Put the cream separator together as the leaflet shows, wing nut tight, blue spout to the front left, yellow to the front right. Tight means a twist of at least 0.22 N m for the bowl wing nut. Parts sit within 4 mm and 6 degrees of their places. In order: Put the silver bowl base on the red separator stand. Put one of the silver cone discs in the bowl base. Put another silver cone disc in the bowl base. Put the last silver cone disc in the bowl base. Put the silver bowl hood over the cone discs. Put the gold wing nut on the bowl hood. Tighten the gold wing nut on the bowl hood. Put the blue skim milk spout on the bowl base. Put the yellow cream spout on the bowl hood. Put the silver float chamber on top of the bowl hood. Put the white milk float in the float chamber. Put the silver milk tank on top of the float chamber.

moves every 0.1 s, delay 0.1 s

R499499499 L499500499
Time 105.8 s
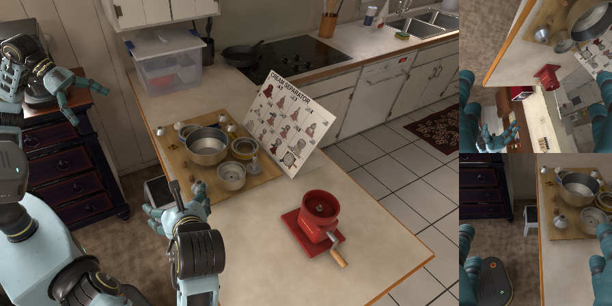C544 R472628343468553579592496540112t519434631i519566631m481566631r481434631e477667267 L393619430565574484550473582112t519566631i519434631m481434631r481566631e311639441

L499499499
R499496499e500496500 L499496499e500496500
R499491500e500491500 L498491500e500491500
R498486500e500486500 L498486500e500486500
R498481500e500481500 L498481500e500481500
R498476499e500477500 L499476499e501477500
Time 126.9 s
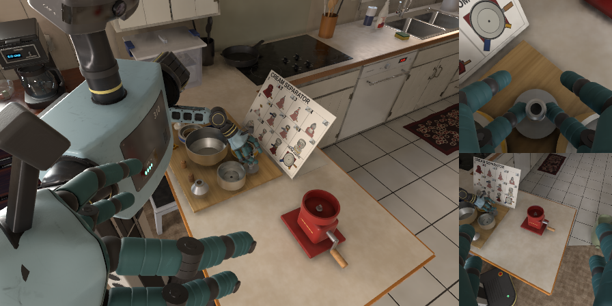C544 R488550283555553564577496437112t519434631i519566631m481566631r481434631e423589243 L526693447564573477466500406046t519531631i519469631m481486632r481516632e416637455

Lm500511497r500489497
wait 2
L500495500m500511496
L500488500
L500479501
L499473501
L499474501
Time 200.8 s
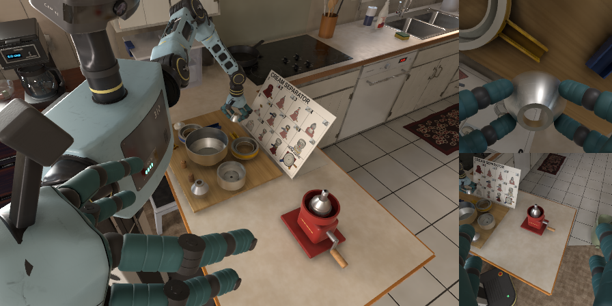C544 R488550284555553564577496437112t519434631i519566631m481566631r481434631e423589243 L510689506500600501410500544036t519526612i519474612m481474612r481525612e467572492

L526470442499480500500
L526472441499482500500i500519489m500518490r500482490
L526474440499483500500t500487493i500520488m500519489r500481489
L526477439499485500500
L526480438499486500500t500486492i500521487m500520488r500480488
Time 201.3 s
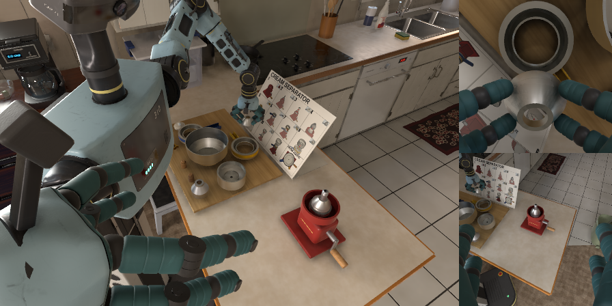C544 R488550283555553564577496437112t519434631i519566631m481566631r481434631e423589243 L521676482500600501401500517036t519526612i519474612m481475612r481525612e469566489

L526483438499488499500
L525486437499489499500t500485492i500522486m500521487r500479487
L525488437499490499500
L525490436500491500500
L525492437500492499500
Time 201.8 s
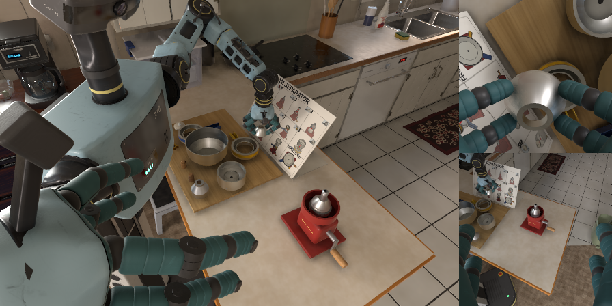C544 R488550283555553564577496437112t519434631i519566631m481566631r481434631e423589243 L532669455499600500400499500036t519526611i519474612m481475612r481525612e476577491

L525493437500493499500e530602480
L526493437500493499500i500522485m500522486r500479486
L526493435500495499500t500488492i500514489m500514489r500485489
L527492434500496499500t500489493i500509497m500509496r500491496
L528491434500497499500t500498504i500498510m500498509r500502509
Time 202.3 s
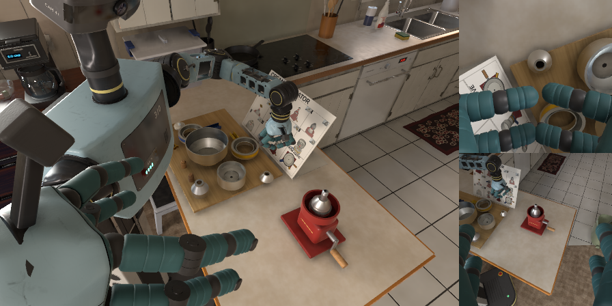C544 R488550284555553564577496437112t519434631i519566631m481566631r481434631e423589243 L543666429499600500401499489000t519511605i519495600m481494600r481506600e489615483

L530489436500497499500t500499504i500497510r500502508e548518445
L532486439t500498504i500498508m500500506r500500506e548500448
L534484442500499499500t500495501i500500504m500503502r500497502e546489449
L536483444t500497497i500503498m500504497r500496497
L536484445499499499500t500491492i500512491m500512490r500488490
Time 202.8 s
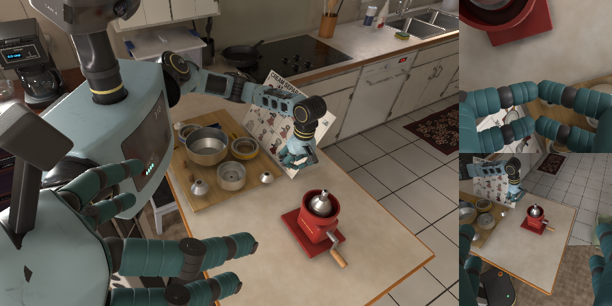C544 R488550283555553564577496437112t519434631i519566631m481566631r481434631e423589243 L557662403499600500401499484000t519508610i519495608m481493609r481507609e509624460

L536487446t500487488i500518484m500518483r500482483
L531494453t500487489i500517485m500518484r500482484
L524503464
L515507478499500498500
L507507491
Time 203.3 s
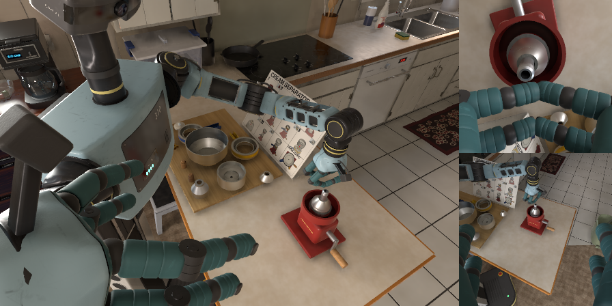C544 R488550283555553564577496437112t519434631i519566631m481566631r481434631e423589243 L571658380499600500401499483000t519506609i519497607m481495608r481505608e521619435

hold
Lm500517484
hold
L500500501
hold
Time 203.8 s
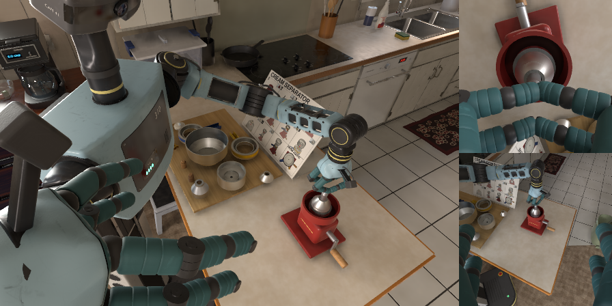C544 R488550283555553564577496437112t519434631i519566631m481566631r481434631e423589243 L572659379500600499401500483000t519506609i519497607m481495608r481505608e521619435

hold
hold
hold
L499499503
L499499503
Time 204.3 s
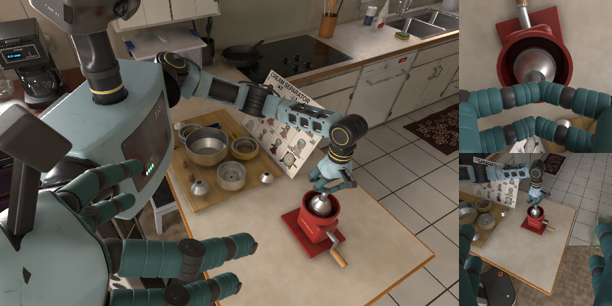C544 R488550283555553564577496437112t519434631i519566631m481566631r481434631e423589243 L573659379500600499401500483000t519506609i519497607m481495608r481505608e521619435

L499499503
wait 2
Li500516486
Lt500493496i500510494m500511492r500489493
Lt500509507i500490510m500491509r500509509
Lt500525512i500468516m500474513r500527513
Lt500528513i500467513m500467513r500533513
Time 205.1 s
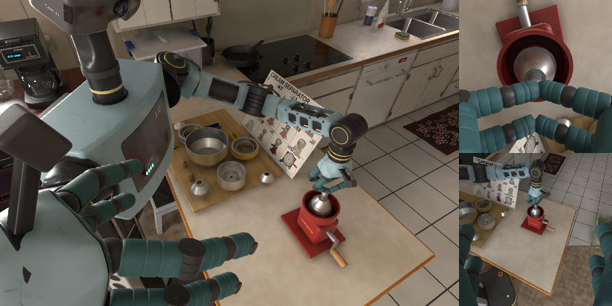C544 R488550283555553564577496437112t519434631i519566631m481566631r481434631e424589243 L573659379500600499401500483000t519510613i519494611m481492612r481508612e521619435

Lt500525508i500471509m500472509r500528509
hold
Lm500493501r500507501
Li500497500
hold
hold
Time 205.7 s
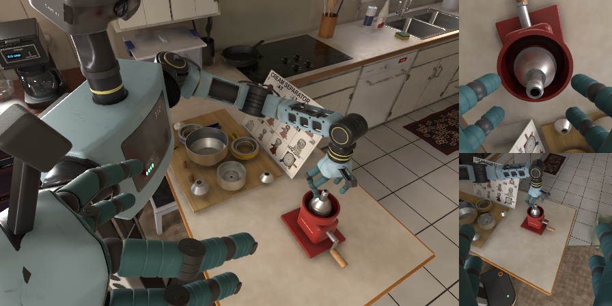C544 R488550283555553564577496437112t519434631i519566631m481566631r481434631e424589243 L573659379500600499401500483063t519540624i519460624m481460624r481539624e521619435

L492501510500497500500t500498498i500502499m500501499r500499499
L485502521500493500500t500494499i500509499m500509499r500491499
L475504535500488500500t500497496i500503496m500503496r500497496
L469508547500485500500t500495499i500509498m500509498r500491498
L465514555500484501500t500501497i500498497m500498497r500502497
L465521558500485501500t500497499i500506499m500506499r500494499e467508557
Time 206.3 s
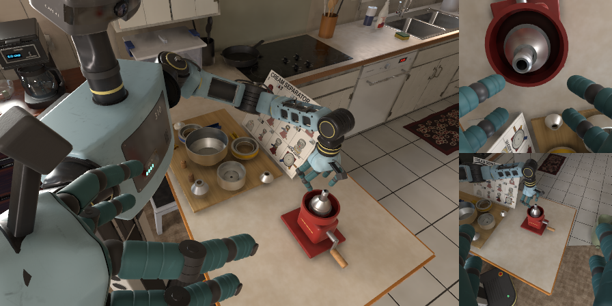C544 R488550283555553565577496437112t519434631i519566631m481566631r481434631e424589243 L565661390501600499405501470051t519534621i519467621m481467621r481533621e514624450

L468530557500487501500t500503500i500495500m500495500r500505500e465504554
L473538555501490501500t500502500i500497499m500497499r500503499
L477544553501493501500t500502499
L478547551t500501499
L476547550500498501500i500499499m500499499r500501499
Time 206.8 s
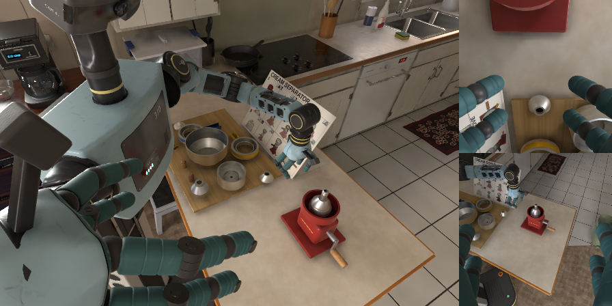C544 R488550283555553564577496437112t519434631i519566631m481566631r481434631e423589243 L554673411501600499410501456056t519536620i519464620m481464620r481536620e502625468

L473546550
L470542548
L469538545501499500500
L475533535
L483528523
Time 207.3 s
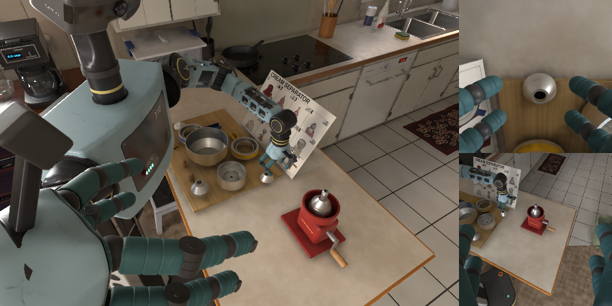C544 R488550283555553564577496437112t519434631i519566631m481566631r481434631e423589243 L544692431500600500411500454057t519537619i519464619m481464619r481536619e488620481

L491518512
hold
hold
hold
hold
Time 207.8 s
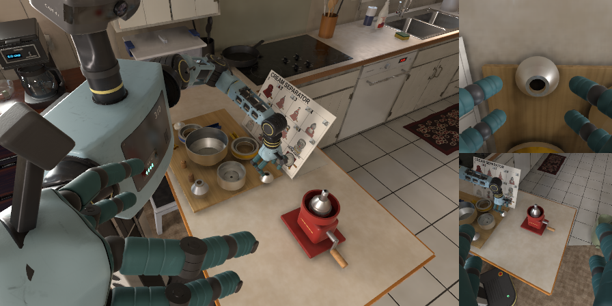C544 R488550283555553564577496437112t519434631i519566631m481566631r481434631e423589243 L539700437500600500411500454057t519537619i519464619m481463619r481537619e485618484

hold
L499500500
L500500499
hold
hold
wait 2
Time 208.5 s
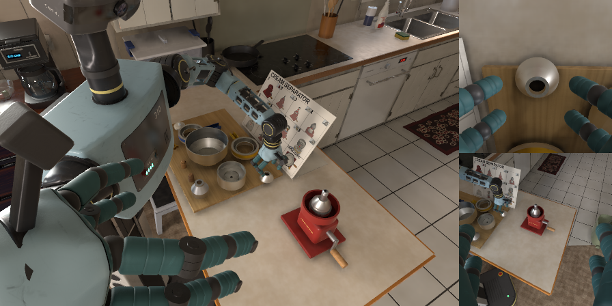C544 R488550283555553564577496437112t519434631i519566631m481566631r481434631e423589243 L540700436500600500411500454057t519537619i519464619m481463619r481537619e485618484

Lt500498500i500503500m500503500r500497500
Lt500494499i500510498m500510498r500490498
Lt500497499i500504499m500504499r500496499
Lt500494498i500510497m500510497r500490497
L498503500t500502500i500496500m500496500r500504500
L498510501t500502499i500496499m500496499r500504499
L497519501
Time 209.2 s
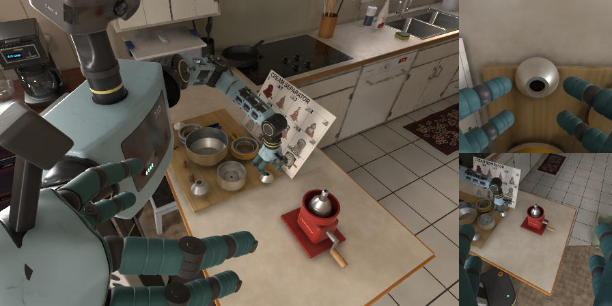C544 R488550283555553564577496437112t519434631i519566631m481566631r481434631e423589243 L540700436500600500411500454043t519531618i519472617m481472617r481528617e485618484

L498525501
L498526501
L499522501
L499517501
L499514501
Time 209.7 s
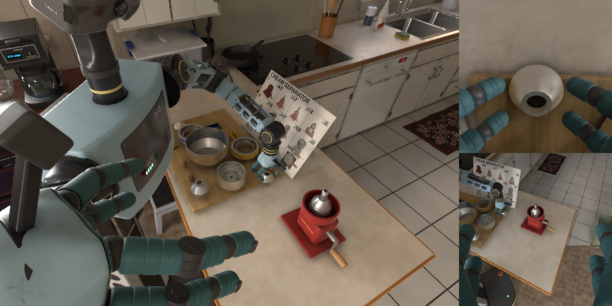C544 R488550283555553564577496437112t519434631i519566631m481566631r481434631e423589243 L539710437500600500411500454052t519534617i519466617m481466617r481534617e485624481

L499510500
hold
hold
hold
hold
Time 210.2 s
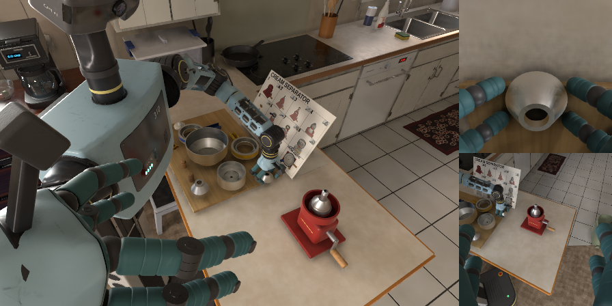C544 R488550283555553564577496437112t519434631i519566631m481566631r481434631e423589243 L539712437500600500411500454052t519534617i519466617m481467617r481533616e485625480

Lt500494495i500506495m500506495r500494495
hold
Lt500495496
Lt500497497i500503497m500501499r500499500
L498500501t500497499i500504499m500504499r500496499
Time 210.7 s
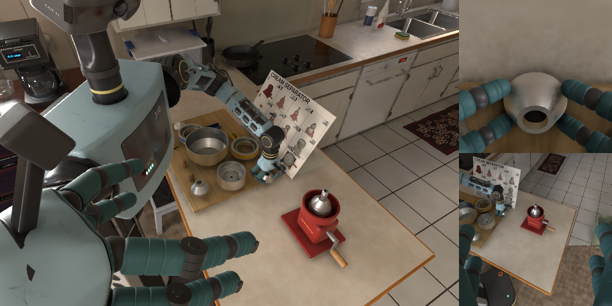C544 R489550283555553564577496437112t519434631i519566631m481566631r481434631e423589243 L539713437500600500411500454040t519528612i519472612m481472612r481528612e485625480

Li500505499m500505498r500495498
L499502501t500497499i500505498m500506497r500494497
hold
L499503500i500505498
Lt500497499i500506498r500495498
Lt500496498i500507497m500506498r500494497
Lr500493497
Lt500495498i500508497m500507498r500492497
Li500509496m500508497
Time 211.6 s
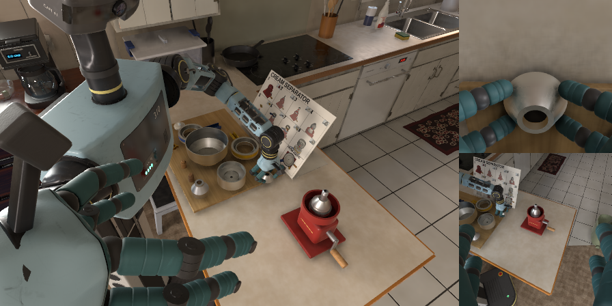C544 R488550283555553564577496437112t519434631i519566631m481566631r481434631e423589243 L539713437500600500411501454036t519526611i519474611m481474611r481526611e485625480

Lt500494498i500510496m500509497r500491497
L499501501t500494497i500511495r500490496
L499497501t500493497m500510496r500489496
L499493501i500512494m500511495r500489495
L499490500
L499485500t500492496i500514493m500513494r500487494
L499480500
L499474500t500491495i500515492m500514493r500486493
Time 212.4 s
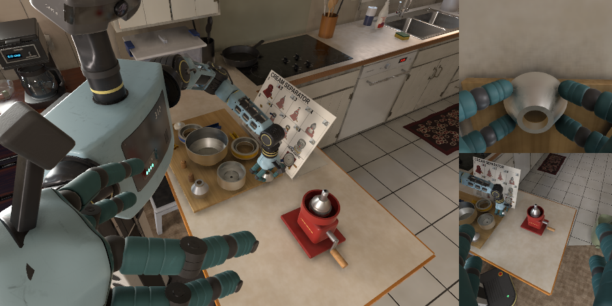C544 R488550283555553564577496437112t519434631i519566631m481566631r481434631e423589243 L539710437500600500411500454036t519526611i519474611m481474611r481526611e485624481

L500472501
L499477501t500490494i500517491m500515492r500484492
L499486501
Lt500489494i500518490m500517491r500483491
hold
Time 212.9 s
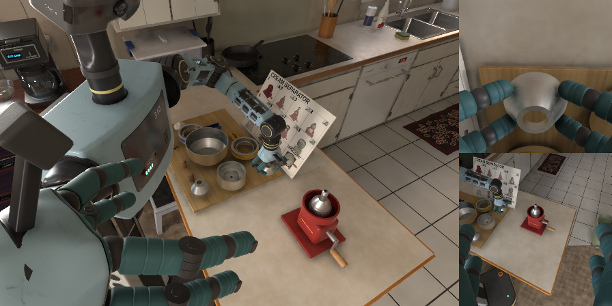C544 R488550283555553564577496437112t519434631i519566631m481566631r481434631e423589243 L539701437500600500411501454036t519526611i519474611m481474611r481526611e485619484

Lt500488493i500519488m500518490r500482490
hold
L500499499t500487493i500521487m500519489r500480489
L505493494
L511485488t500486492i500522486m500521488r500479488
L519476480500499500500e516507488
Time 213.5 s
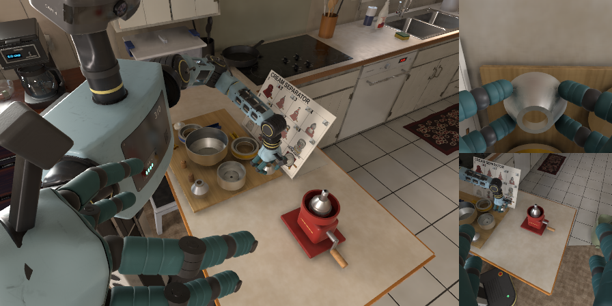C544 R488550283555553564577496437112t519434631i519566631m481566631r481434631e423589243 L539700436500600500411500454036t519526611i519474611m481474611r481526611e485619483

L524470473500498500500t500485491i500523484m500522486r500478486
L527466470500497500500
L528463469
L528462470500498500500
L529461471500498500500
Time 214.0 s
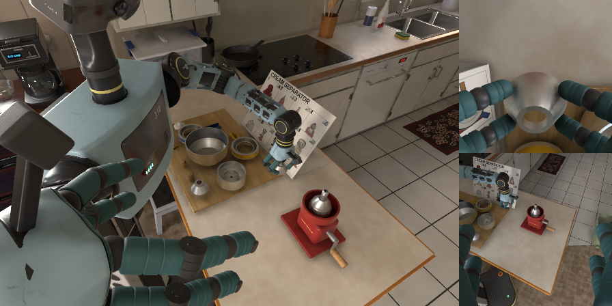C544 R488550283555553564577496437112t519434631i519566631m481566631r481434631e423589243 L549688426500600500413500451036t519526610i519474611m481474611r481526611e493623477

L528461472500497500500
L528460473
L528459473500498499500
L527459472500498499500
L524463467501497499500
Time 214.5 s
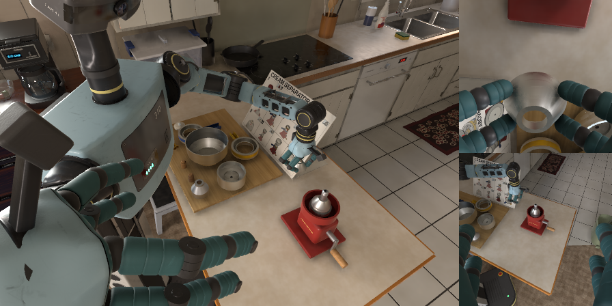C544 R488550283555553564577496437112t519434631i519566631m481566631r481434631e423589243 L563670413500600500414500448035t519525610i519474611m481474611r481526611e507624462

L521468462501497499500
L517476455501497499500
L512483450500497499500
L508489447500497499500
L506494447500497499500
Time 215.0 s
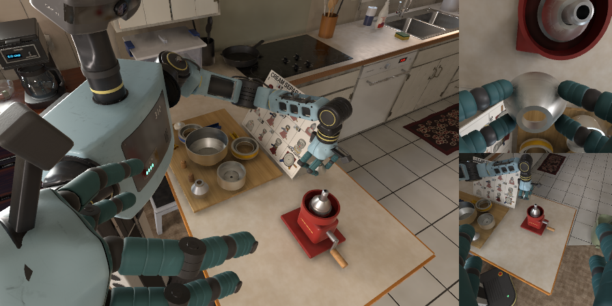C544 R488550283555553564577496437112t519434631i519566631m481566631r481434631e423589243 L571660397500600501417501445035t519525610i519474611m481474611r481526611e516622448

L504500455
L502504466500498499500
L501505481
L500502492
hold
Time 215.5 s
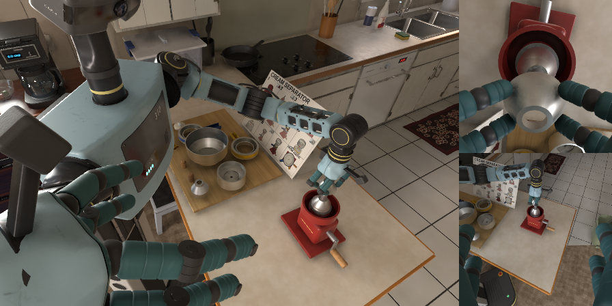C544 R488550283555553564577496437112t519434631i519566631m481566631r481434631e424589243 L573659379500600502418501442036t519526610i519474611m481474611r481526611e521621433

L499500501
hold
hold
hold
hold
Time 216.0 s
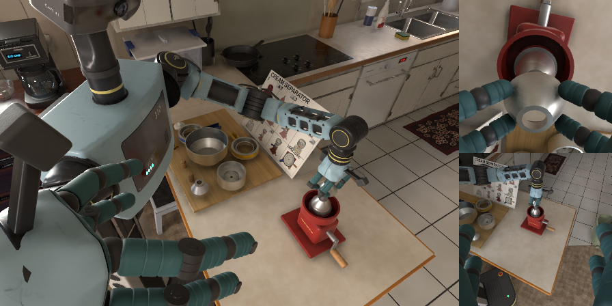C544 R488550283555553564577496437112t519434631i519566631m481566631r481434631e424589243 L573660379501600502419501442036t519526610i519474611m481474611r481526611e521621432

L499500503
hold
hold
hold
hold
L499507501
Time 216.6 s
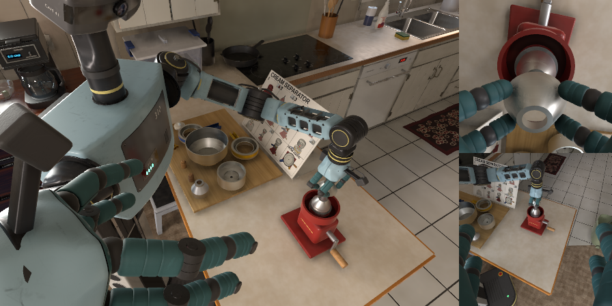C544 R488550283555553564577496437112t519434631i519566631m481566631r481434631e424589243 L573660379501600501419501442036t519526610i519474611m481474611r481526611e521621433

L500516502501500500500
L499525502e498505499
L499529502
L499528502i500524483r500478487
L499525502
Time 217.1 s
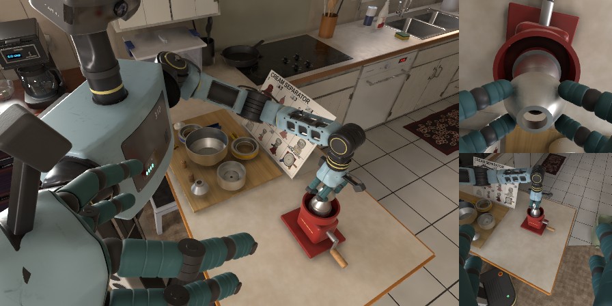C544 R488550283555553564577496437112t519434631i519566631m481566631r481434631e423589243 L573668379500600503419502442036t519526610i519474611m481474611r481526611e519623432

L499520501499500500500
L499516501
L499510501
hold
hold
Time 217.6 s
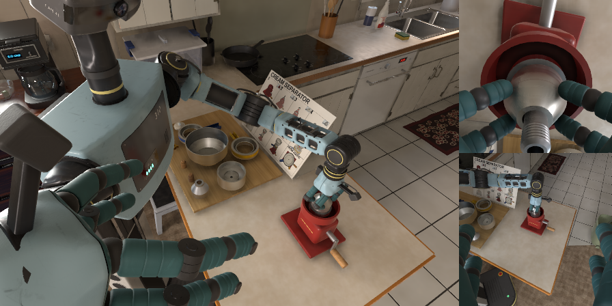C544 R488550283555553564577496437112t519434631i519566631m481566631r481434631e423589243 L573675379500600502419501442036t519526610i519474611m481474611r481526611e518625432

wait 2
Lt500492496i500514492m500512494r500488494
Lt500499500i500499500m500499500r500500499
Lt500501501i500499501m500499501r500501501
Lt500503503i500496504m500495505r500505505
Lt500510508i500489509m500488510r500512510
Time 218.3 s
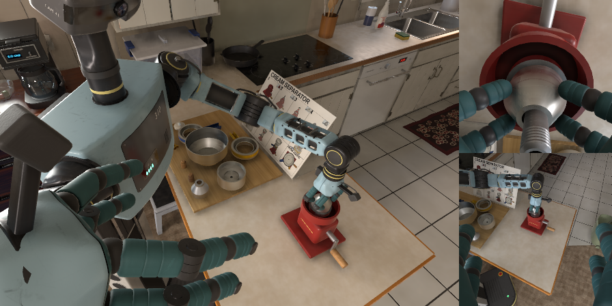C544 R488550283555553564577496437112t519434631i519566631m481566631r481434631e423589243 L573676379500600502419501442037t518526611i519473611m481473612r481526612e518625432

Lt500512509m500486510r500514510
Lt500508505i500494504m500493504r500508505
Lm500499500r500501500
Lt500499500m500502498r500498498
Lt500499500
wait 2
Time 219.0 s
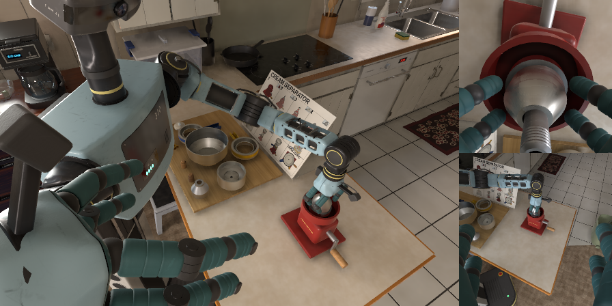C544 R488550283555553564577496437112t519434631i519566631m481566631r481434631e423589243 L573676379500600502419501442057t519537619i519464619m481463619r481536619e518625432

L499496502
L499488502
L499476501
L499464501
L499456501
L499452501
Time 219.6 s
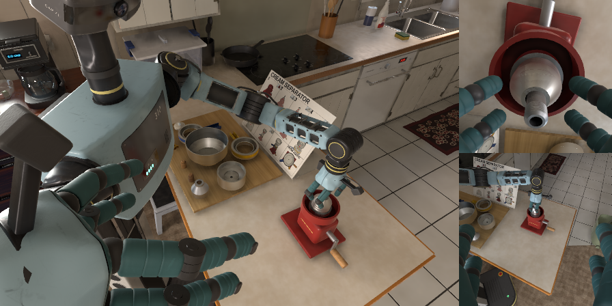C544 R488550283555553564577496437112t519434631i519566631m481566631r481434631e423589243 L573668379500600502419501442057t519537619i519464619m481463619r481536619e519623433

L499456501e510480499
L499464501e509479501
L499476502e508481502
L499486502
hold
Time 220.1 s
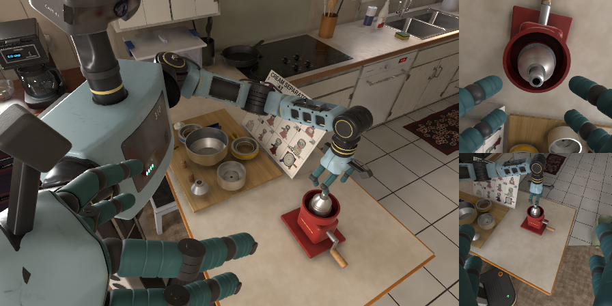C544 R488550283555553564577496437112t519434631i519566631m481566631r481434631e423589243 L573652379500600502419501442057t519537619i519464619m481463619r481536619e523615434

hold
hold
hold
B500497503
B501489514
B503478529
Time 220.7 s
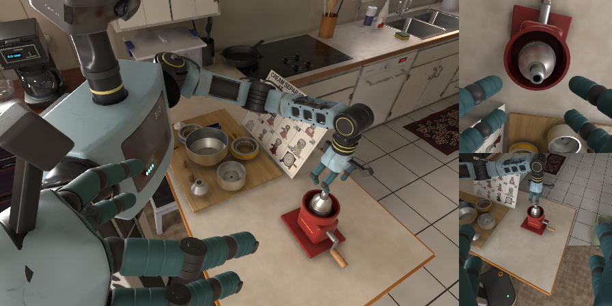C544 R489550283555553565578496437112t519434631i519566631m481566631r481434631e424589243 L573651380500600502419501441057t519537619i519464619m481463619r481536619e523615434

L499500498 B505467543
B507458553
B508451562
B509448567
B509447567
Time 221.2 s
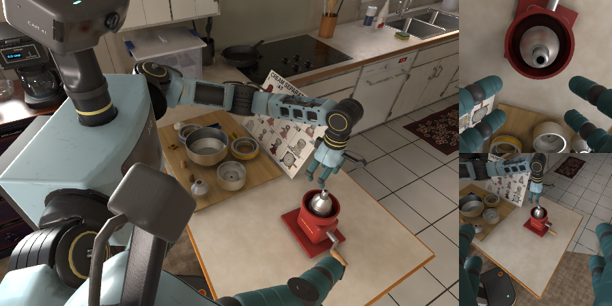C544 R504550274542553574588496453112t519434631i519566631m481566631r481434631e445589225 L569652385500600502431501427057t519537619i519464619m481463619r481536619e511615429

B509450564
B508456557
B506464547
B504473534
B502485520
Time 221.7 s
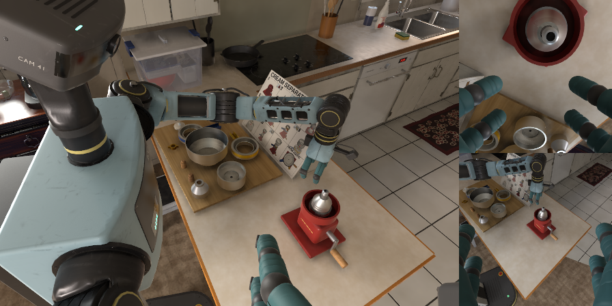C544 R524551268525553581596496472112t519434631i519566631m481566631r481434631e477589207 L564652390499600502448501415057t519537619i519464619m481463619r481536619e496615421

hold
hold
hold
hold
hold
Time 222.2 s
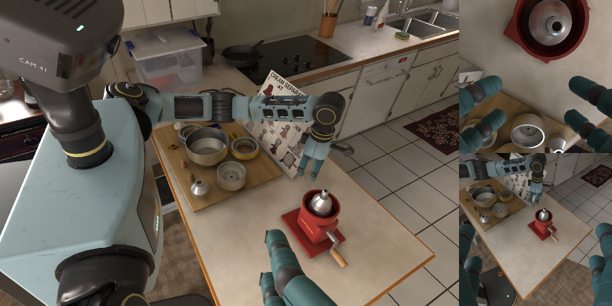C544 R524550269524553581597496475112t519434631i519566631m481566631r481434631e482589205 L562652392499600502450501413057t519537619i519464619m481463619r481536619e494615420

hold
L497501500499501500500
L491506500495503501500
L484514501490506501500e487520505
L476522501485509501500e478533506
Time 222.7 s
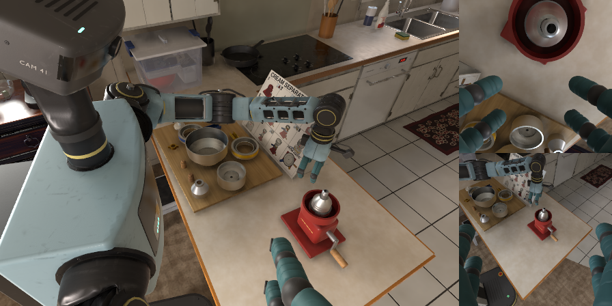C544 R525550268524553582597496475112t519434631i519566631m481566631r481434631e483589205 L561653390499600499448499414057t519537619i519464619m481463619r481536619e494615420

L469528504482511501500e468541508
L461530509479512499500e457545511
L455529518479511497500e447545513
L450527528481510494500e439542513
R497499502 L447524536486509493500e435536512
